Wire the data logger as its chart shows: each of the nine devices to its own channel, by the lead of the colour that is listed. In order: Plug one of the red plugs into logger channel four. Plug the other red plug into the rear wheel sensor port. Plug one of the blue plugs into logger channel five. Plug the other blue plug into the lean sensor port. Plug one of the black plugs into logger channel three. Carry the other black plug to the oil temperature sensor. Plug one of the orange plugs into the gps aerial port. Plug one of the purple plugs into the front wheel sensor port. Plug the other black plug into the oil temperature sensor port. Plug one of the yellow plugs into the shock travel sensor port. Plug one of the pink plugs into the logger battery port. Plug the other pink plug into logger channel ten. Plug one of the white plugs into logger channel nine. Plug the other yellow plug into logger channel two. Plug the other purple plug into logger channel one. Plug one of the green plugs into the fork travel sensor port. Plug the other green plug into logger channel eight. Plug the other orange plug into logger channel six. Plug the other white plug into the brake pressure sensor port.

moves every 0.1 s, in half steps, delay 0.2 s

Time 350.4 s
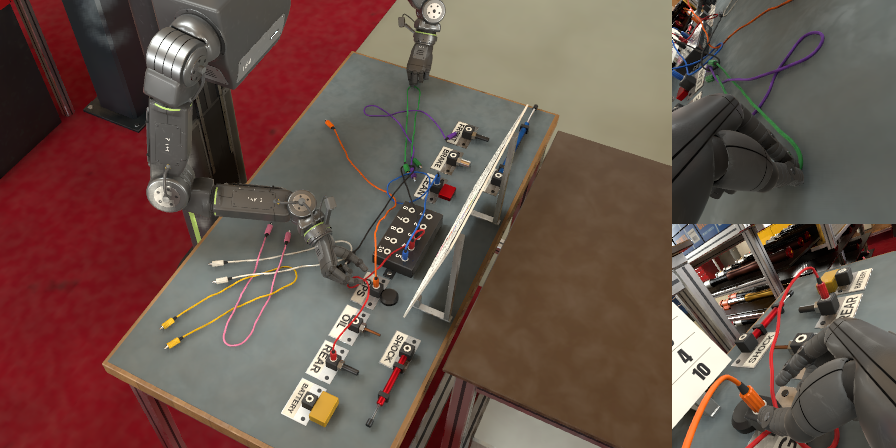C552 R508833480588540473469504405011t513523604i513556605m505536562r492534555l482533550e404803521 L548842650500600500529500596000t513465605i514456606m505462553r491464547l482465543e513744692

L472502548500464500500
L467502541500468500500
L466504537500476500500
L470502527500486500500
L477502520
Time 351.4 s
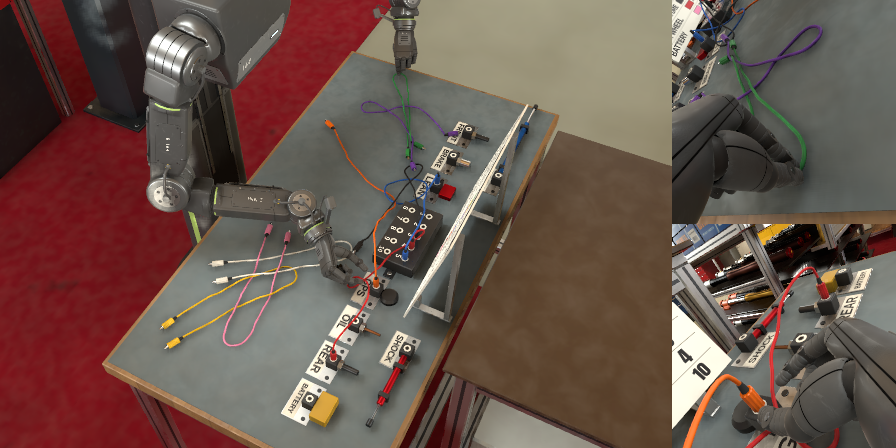C552 R508833480588540473469504405011t513522604i513556605m505536562r492534555l482533550e404803521 L540842663500600500502500600000t513464605i514456606m505462553r491464547l482465543e507736698

hold
L493502501
L486504503
L475502506500502500500
L465502510500506500500
L456502513500510500500
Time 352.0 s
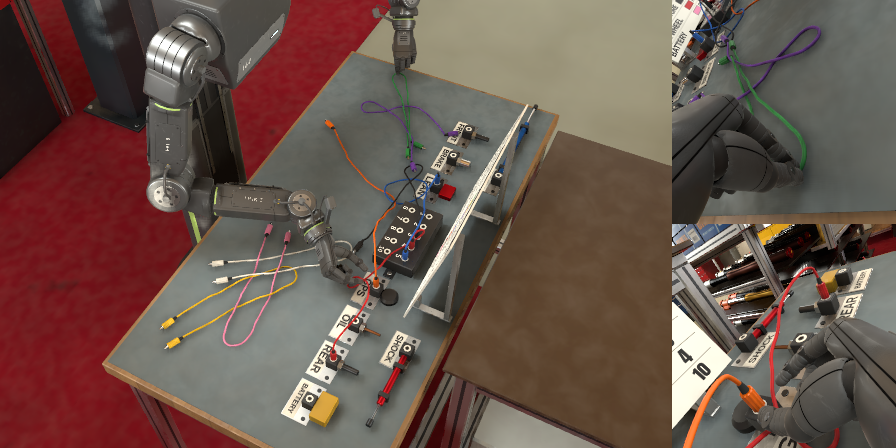C552 R508833480588540473469504405011t513523604i513556605m505536562r492534555l482533550e404803521 L539842663500600500502500600000t513464605i514456606m505462553r491464547l482465543e506736699

L450502515500514500500
L449502517500516500500
L448502518500518500500
L446504520500518500500
L448504521500516500500
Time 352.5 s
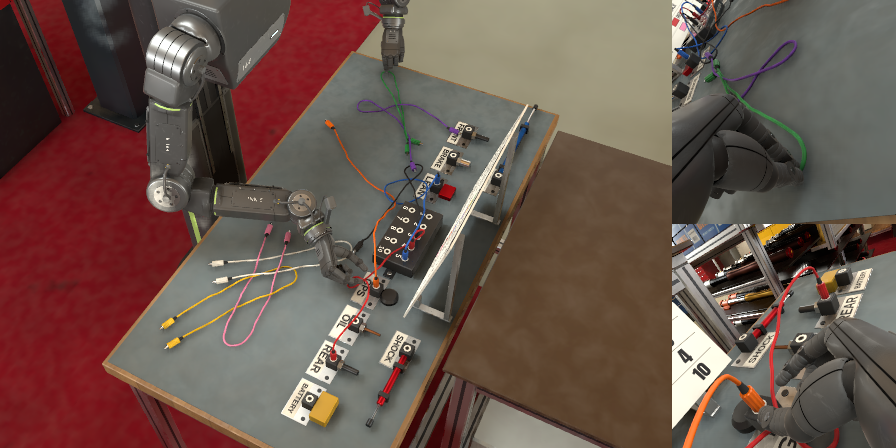C552 R508833480588540473469504405011t513523604i513556605m505536562r492534555l482533550e404803521 L529842666500600500511500599000t513464605i514456606m505462553r491464547l482465543e504733700

L450504518500514500500
L455502514499510501500
L465502510499506501500
L475508506500504500500
hold
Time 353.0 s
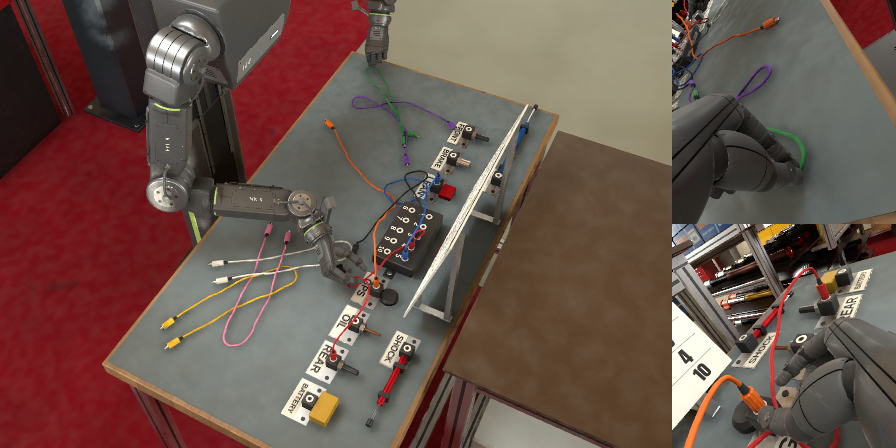C552 R508833480588540473469504405011t513523604i513556605m505536562r492534555l482533550e404803521 L519842670500600500521500598000t513465605i514456606m505462553r491464547l482465543e502731701

hold
hold
hold
L497502500t501484494i503517493m500500501
L497502500t501495497i501506497m500501504r500500502l501502502
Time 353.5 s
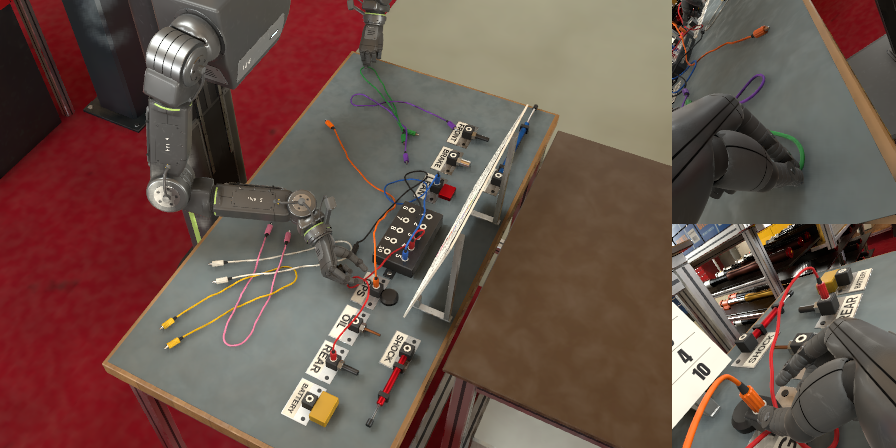C552 R508833480588540473469504405011t513523604i513556605m505536562r492534555l482533550e404803521 L517842671500600500523500597000t513465605i514456606m505462553r491464547l482465543e501730702

L501492496t500508499i499493499m500500505r500503505l501502505
L506480489t500512499i499489499m500501507r500502507l501502506
L516468476t500513499i499487499m500502505
L527458462t500508500i499492501m500501503r500500504l500500503
L540452446t500503500m500500502r500500502
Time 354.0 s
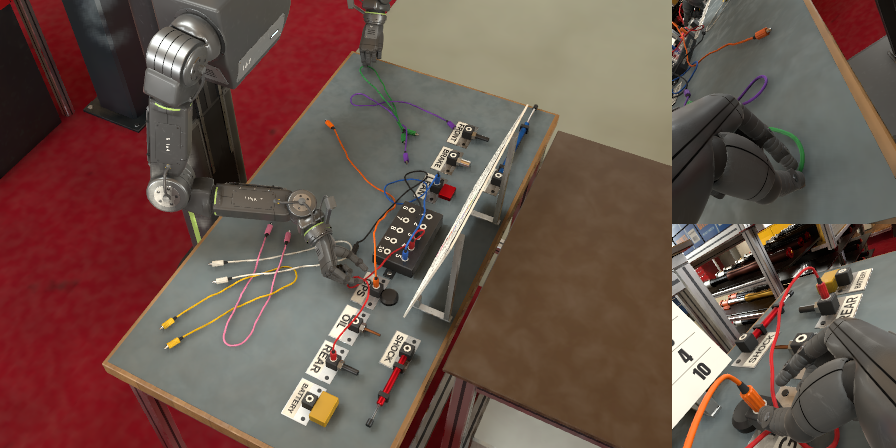C552 R508833480588540473469504405011t513522604i513556605m505536562r492534555l482533550e404803521 L517841670500600500523500597000t513470605i513452605m505463558r492466552l482467547e500729702

L551450432l500500501
L557456421t500499500i500501500
L560464412
L562472410
L567476411499498499500
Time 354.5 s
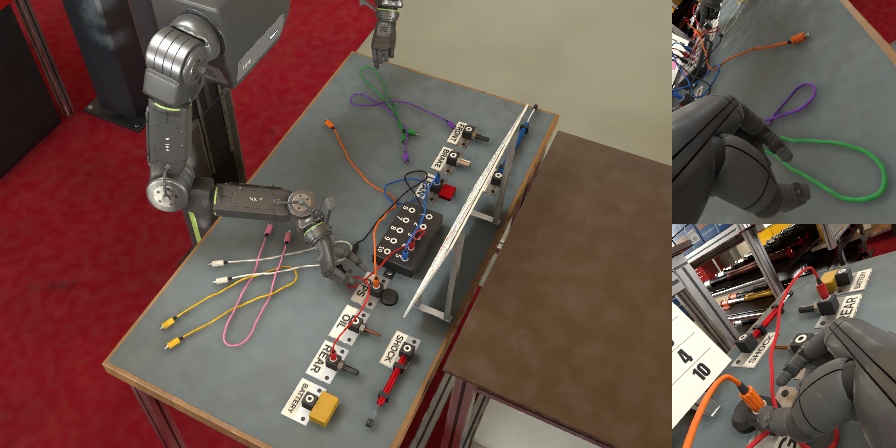C552 R508833480588540473469504405011t513522604i513556605m505536562r492534555l482533550e404803521 L527830656500600501523499597011t513477604i513443606m506464562r492466555l482467550e501727701

L567480411499490499500
L564482414500480500500
L552488425500470500500
L541492439499460499500
L531496452499456499500
